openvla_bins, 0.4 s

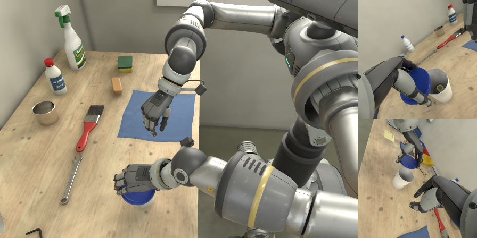R -57 32 743, -4 73 68, -69 47 -55, 6, tips 13 26 105, 13 52 106, 6 37 62, -8 34 55, -18 33 50. L -97 157 653, -15 55 82, 98 20 4, 77, tips 11 7 104, 17 -82 106, 3 -83 106, -11 -83 103, -24 -79 90. Camera 696, 1 -71 -70

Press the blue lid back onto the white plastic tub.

129 124 131 128 128 128 17 128 128 128 128 128 128 128 128 128 128 128 128 128 128 128 128 125 133 128 128 128 195 129 128 128 128 128 128 128 128 128 128 128 128 127 128 128
